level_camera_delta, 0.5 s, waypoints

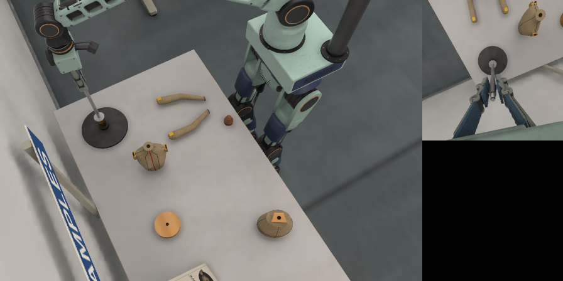R -396 1028 677, 0 100 0, 35 0 -94, 18. Base. Camera 1344, 1 91 42, 100 -1 0

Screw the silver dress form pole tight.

R500500500500500500482 B500500500
